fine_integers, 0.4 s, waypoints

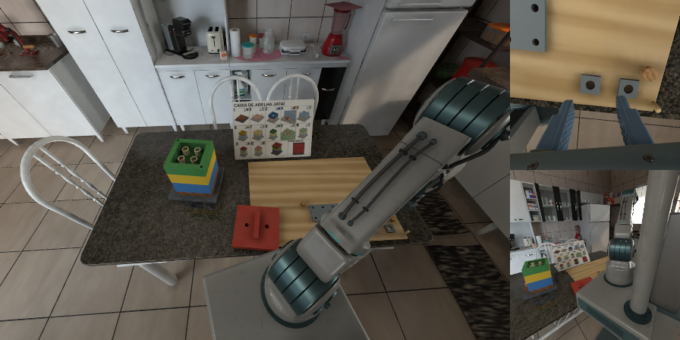R 185 -473 141, 0 1 -100, -7 -100 -1, 44. Base. Camera -4 125 838, 60 -21 -77, -33 -95 0
18550,-47261,14091,-31342,1099,37,4375,0,0,0

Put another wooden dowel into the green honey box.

11064,-57341,7854,-31319,2188,73,4375,0,-6,-2
